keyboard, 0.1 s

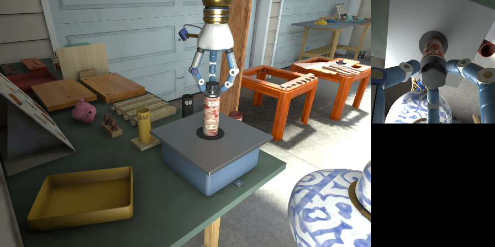R 69 212 611, 0 100 0, 90 0 44, 42, tips 0 -29 147, 25 14 147, -25 15 146. Camera 357, 0 47 88, 100 0 0

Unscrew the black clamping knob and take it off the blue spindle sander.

> e8
